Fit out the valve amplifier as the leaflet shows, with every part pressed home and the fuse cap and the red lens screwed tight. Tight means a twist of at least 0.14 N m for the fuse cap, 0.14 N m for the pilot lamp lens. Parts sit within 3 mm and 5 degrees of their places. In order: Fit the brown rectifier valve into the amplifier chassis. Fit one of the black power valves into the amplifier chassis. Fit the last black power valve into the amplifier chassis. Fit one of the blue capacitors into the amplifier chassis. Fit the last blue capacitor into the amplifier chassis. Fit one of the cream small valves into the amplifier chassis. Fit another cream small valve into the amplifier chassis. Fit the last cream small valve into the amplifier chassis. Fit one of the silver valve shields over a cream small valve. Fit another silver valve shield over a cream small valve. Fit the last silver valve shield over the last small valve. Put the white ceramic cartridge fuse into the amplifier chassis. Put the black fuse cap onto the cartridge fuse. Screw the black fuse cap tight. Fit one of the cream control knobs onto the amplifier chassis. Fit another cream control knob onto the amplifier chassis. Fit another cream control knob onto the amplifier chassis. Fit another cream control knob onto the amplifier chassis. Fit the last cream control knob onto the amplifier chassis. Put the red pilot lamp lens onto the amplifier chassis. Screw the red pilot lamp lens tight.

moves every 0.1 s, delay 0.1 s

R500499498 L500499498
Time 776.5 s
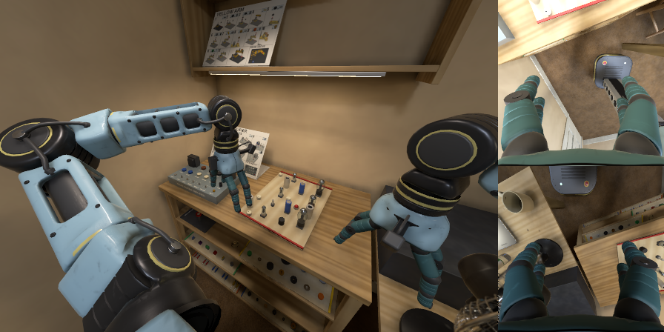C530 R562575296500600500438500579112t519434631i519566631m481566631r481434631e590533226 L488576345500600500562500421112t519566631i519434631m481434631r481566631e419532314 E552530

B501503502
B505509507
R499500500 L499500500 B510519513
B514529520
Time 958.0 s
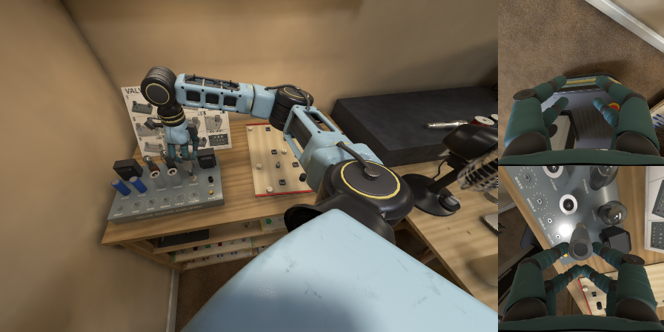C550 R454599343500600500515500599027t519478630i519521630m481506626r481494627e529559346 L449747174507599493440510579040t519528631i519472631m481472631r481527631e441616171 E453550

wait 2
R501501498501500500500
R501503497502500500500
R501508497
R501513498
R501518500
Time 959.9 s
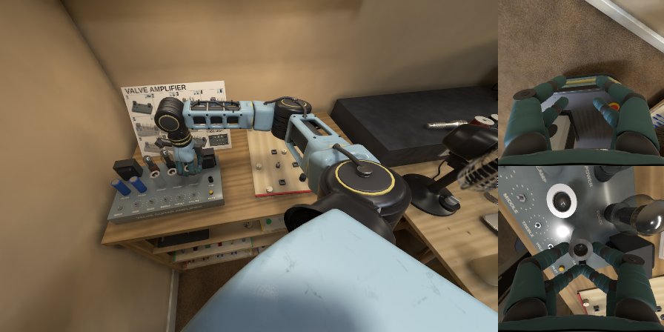C550 R454616343500600501515499599027t519478630i519521630m481506626r481494627e530566345 L449747174507599493440510579040t519528631i519472631m481472631r481527631e441616171 E453550

hold
hold
R500502499t500515495i500477491m500489495r500511495
R500506499t500524491i500465482m500478487r500522486
R501509499t500527488i500461477m500474482r500526482
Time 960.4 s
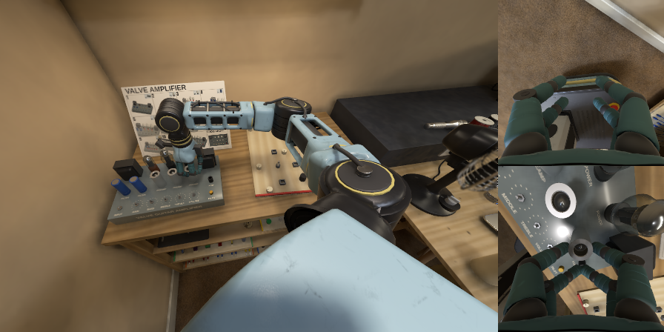C550 R454617343500600501515499599027t519478630i519521630m481506626r481495627e530566345 L449747174507599493440510579040t519528631i519472631m481472631r481527631e441616171 E453550

R501510499i500460477
R501512500t500525489i500462479m500476484r500524484
R501514500t500524490i500462480m500477485
R501514500i500463480r500523485
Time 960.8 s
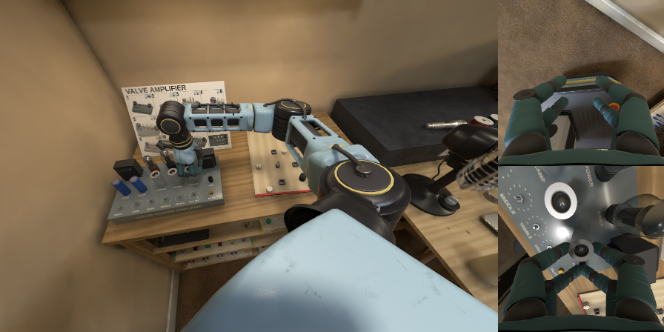C550 R453618344499600502515498599026t519479629i519521630m481505626r481495626e530567345 L448747174507600493440510579040t519528631i519472631m481472631r481527631e440616172 E453550

R502513500
Rt500523491i500463481m500478486
Rr500522485
hold
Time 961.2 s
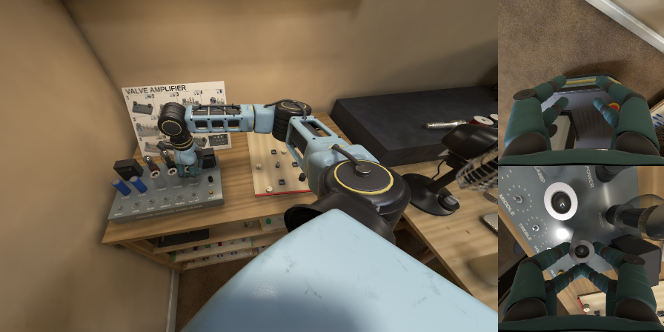C550 R453619343498600502515498599026t519480629i519522630m481505626r481495627e530568346 L448747174507600493440510579040t519528631i519472631m481472631r481527631e440617172 E453550

hold
R502508501t500512497i500480493m500488494r500512494
R502505501t499500500i500501500m500501500r500501500
R502502501t500498500i500502500m500502500r500498500
R502499501t500496500i500504500m500504500r500496500e498495501
R502496500t500493500i500507500m500514501r500486501
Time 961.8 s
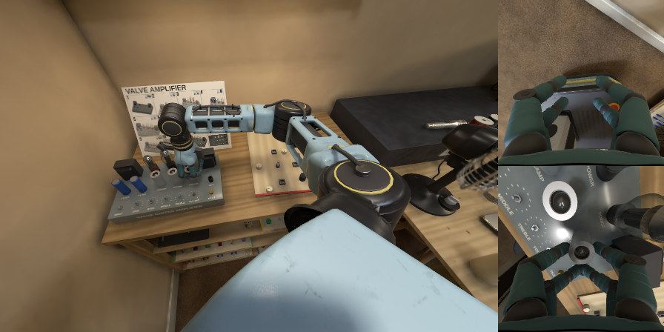C550 R453620343499600502515499599031t519477630i519524630m481508627r481493627e530567345 L449747174507599493440510579040t519528631i519472631m481472631r481527631e441616171 E453550

Rt500492501m500516503r500482503
Rt500492501i500502500m500516503r500483503
Rt500499501m500511502r500488502
Rt500502501i500499501m500507502
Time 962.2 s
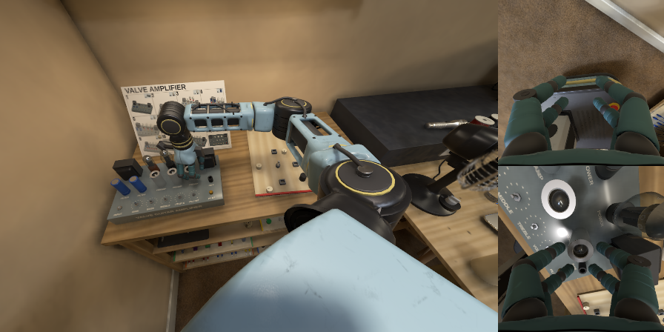C550 R454619343500600502515498599045t519468630i519529630m481523630r481477630e530566345 L449747174507599493440510579040t519528631i519472631m481472631r481527631e440616171 E453550

Rm500504501r500496501
R501493499
R501483499
R502475500
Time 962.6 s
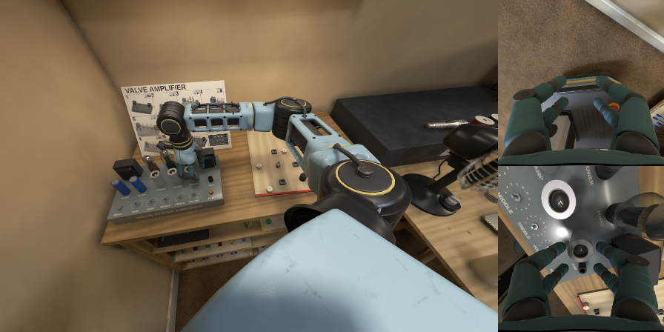C550 R454618343500600502515498599041t519471631i519529631m481528631r481472631e530565345 L449747174507599493440510579040t519528631i519472631m481472631r481527631e440616171 E453550

R505473501500501500500
R514477503500504500500
R526482506500507500500
R542488510500512500500
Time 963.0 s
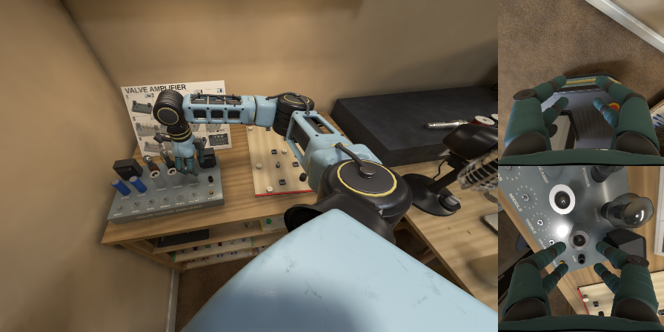C550 R456610344500600502517498599041t519471631i519528631m481528631r481472631e534563346 L449747174507599493440510579040t519528631i519472631m481472631r481527631e441616171 E453550

R557493514500515500500
R568497517499519500500
R575500519499520500500
R578503520499521500500
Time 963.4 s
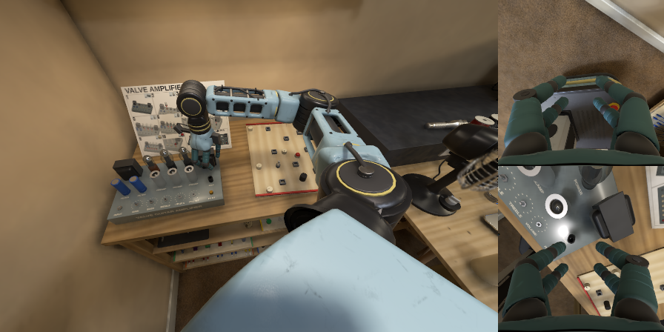C550 R474607348499600502534499594041t519471631i519528631m481528631r481472631e554561345 L449747174507600493440510579040t519528631i519472631m481472631r481527631e440616171 E453550

R579506520499521499500
R579508519499522499500
R578510519499522499500
R576512519500521499500
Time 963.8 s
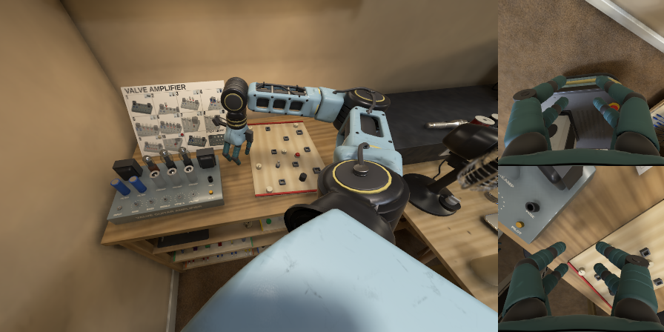C550 R499610355499600501556500583041t519471631i519528631m481528631r481472631e577555335 L448747174507600493440510579040t519528631i519472631m481472631r481527631e440616171 E453550

R574514518500520499500e548481461
R568515517500518499500
R559517514500517500500
R548519511500514500500
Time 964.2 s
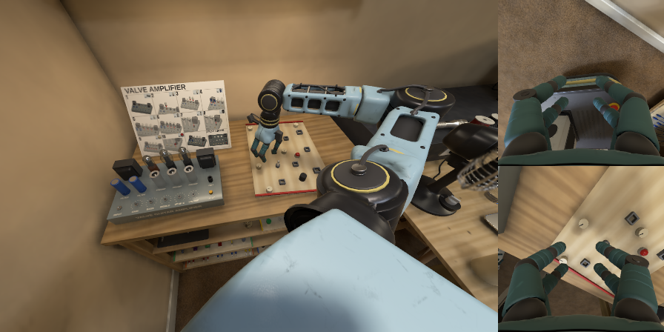C550 R523614362499600501573500569041t519471631i519528631m481528631r481472631e591549323 L448746174507600493440510579040t519528631i519472631m481472631r481527631e440616171 E453550

R538520509500511499500
R527522506500507499500
R516523504500504499500
R509523502
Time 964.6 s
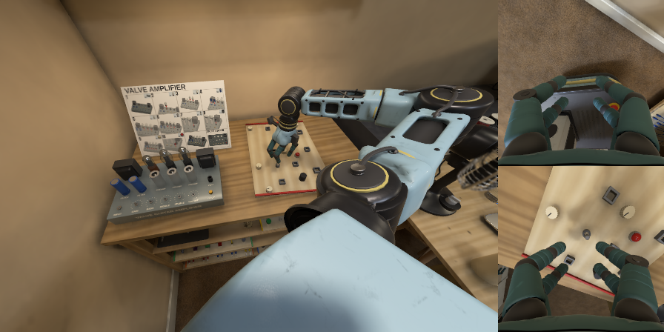C550 R535621365500600500581500559041t519471631i519528631m481528631r481472631e594547319 L448746174507600493440510579040t519528631i519472631m481472631r481527631e440616171 E453550

R503520500
R501514499
R500508499
hold
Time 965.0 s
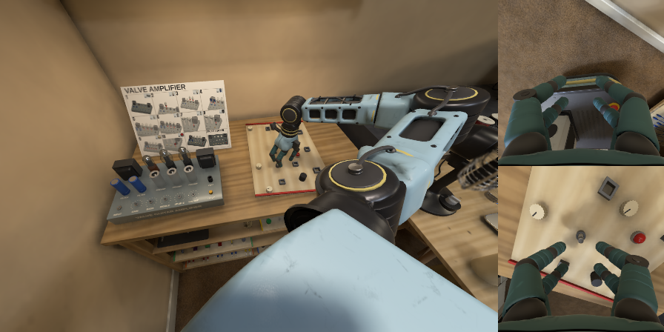C550 R537628365500600500581500558041t519471631i519528631m481528631r481472631e593547320 L448746174507599493440510579040t519528631i519472631m481472631r481527631e440616170 E453550

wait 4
R499499499
hold
hold
R499506499t500511500i500494500m500490500r500510500
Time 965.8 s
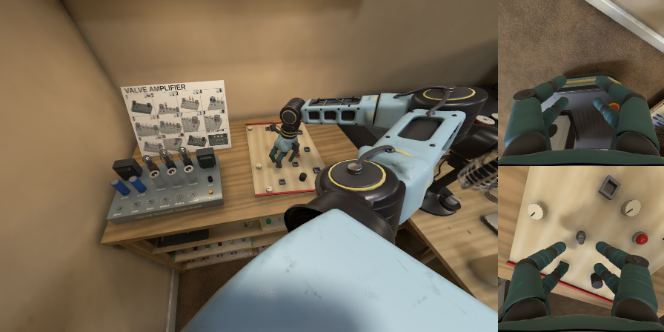C550 R537628365500600500581500558041t519471631i519528631m481528631r481472631e593547320 L448746174507600493440510579040t519528631i519472631m481472631r481527631e440616171 E453550

R500512499
R500516499t500506500m500495500r500505500
R501515499t500503500i500494500m500496500r500504500
R501510499i500498500m500499500r500501500
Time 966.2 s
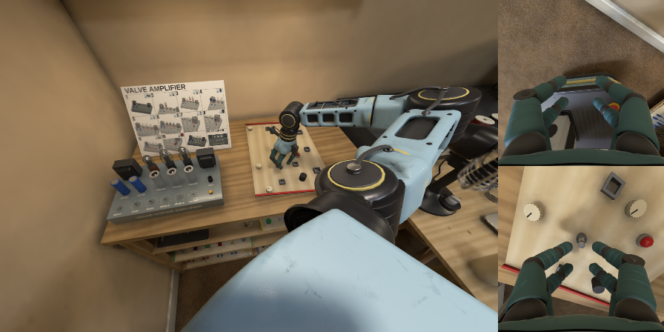C550 R536633365500600500581500558026t519480631i519522631m481520631r481479631e592548321 L448746174507600493440510579040t519528631i519472631m481472631r481527631e440616170 E453550

Rt500507498i500492498m500492498r500508498
Rt500501500i500497500m500498500r500502500
hold
Rm500502501
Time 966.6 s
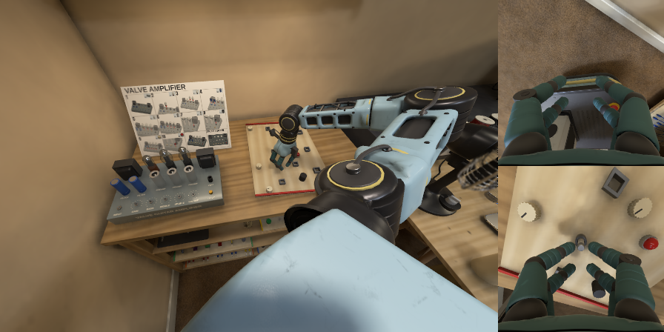C550 R537634365500600500581500558019t519482631i519518631m481517631r481483631e592548322 L448746174507600493440510579040t519528631i519472631m481472631r481527631e440616171 E453550

hold
Rt500505500i500495500m500496500r500504500
hold
Rt500506500i500495500m500495500r500505500
Rt500506500i500495500m500495500r500505500
Rt500506500i500495500m500496500r500504500
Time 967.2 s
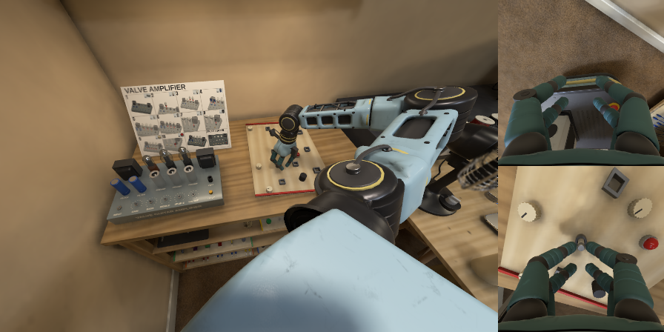C550 R537634365500600500581500558009t519488631i519513631m481513631r481487631e592548322 L448746174507600493440510579040t519528631i519472631m481472631r481527631e440616171 E453550

Rt500501500i500499500m500495500r500505500
Rm500495500r500505500
Rm500495500
Rm500495500r500505500
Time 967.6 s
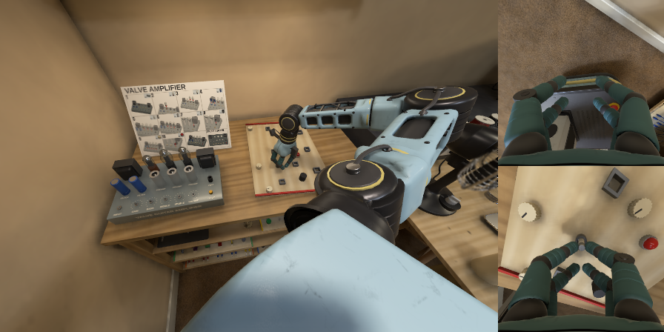C550 R537634365500600500581500558008t519489632i519513632m481508631r481492631e592548322 L448746174507600493440510579040t519528631i519472631m481472631r481527631e440616171 E453550

Rt500505498i500494497m500497498r500503498
R499500499t500508497i500489496m500493496r500507496
Ri500490496
hold
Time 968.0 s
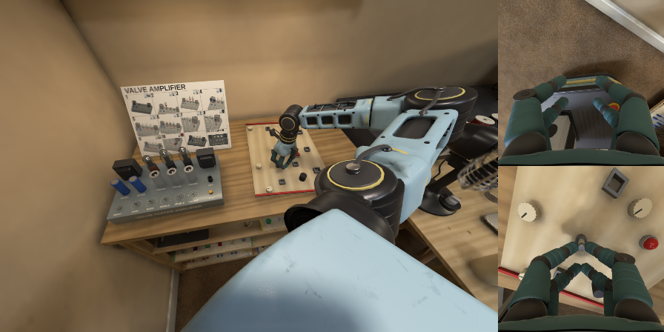C550 R537634365500600500581500558005t519490631i519512631m481506630r481494630e592548322 L448746174507600493440510579040t519528631i519472631m481472631r481527631e440616171 E453550

hold
hold
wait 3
R500488499
R499477499
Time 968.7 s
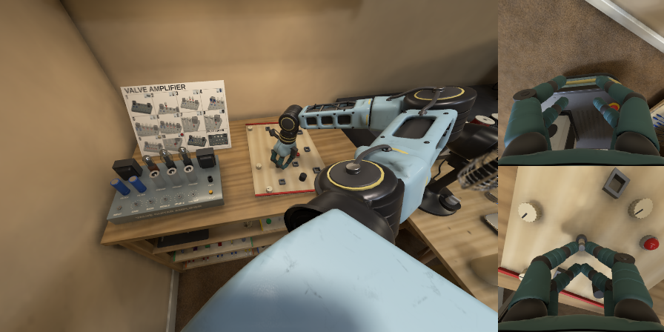C550 R536633365500600500581500558005t519491631i519512631m481506630r481494630e592548322 L448746174507599493440510579040t519528631i519472631m481472631r481527631e440616170 E453550

R492466496500498500500
R483463492500495500500
R466462487500491500500
R451463482499487500500
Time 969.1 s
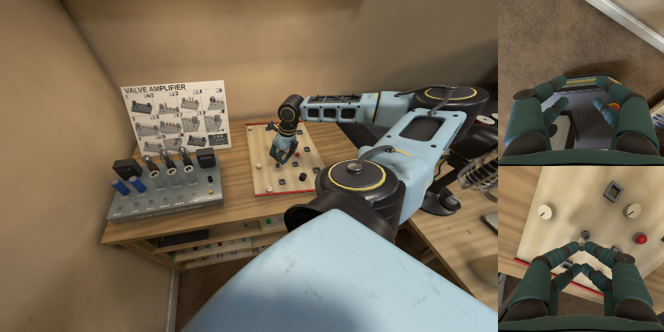C550 R532622363500600501578500562005t519491631i519512631m481506630r481494630e592547321 L448746174507600493440510579040t519528631i519472631m481472631r481527631e440616171 E453550

R438467477499484500500
R430472473499481500500
R425477471500480500500
R423481470500479500500
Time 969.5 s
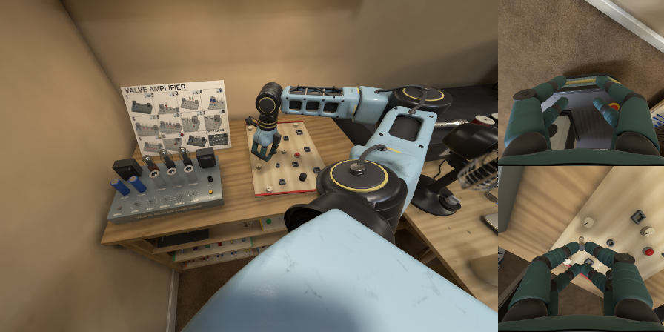C550 R510612355500600500565500576005t519491631i519512631m481506630r481494630e582552331 L448746174507599493440510579040t519528631i519472631m481472631r481527631e440616171 E453550

R423486470500480501500e438520538
R425489471500480501500
R432494474500482501500
R441497476500484500500
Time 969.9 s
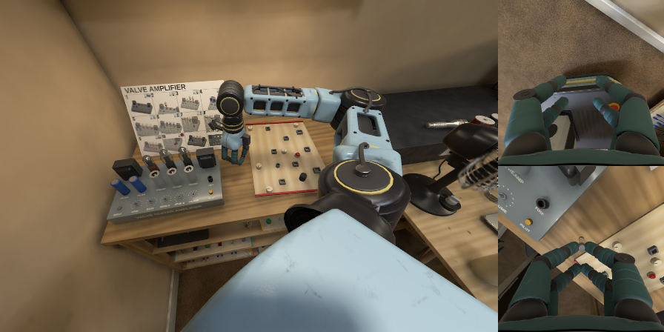C550 R485608346500600500545500589005t519491631i519512631m481506630r481494630e562559343 L449746174507599493440510579040t519528631i519472631m481472631r481527631e440616170 E453550

R453502480500487501500
R464505484500490501500
R476510490500493501500
R486514494
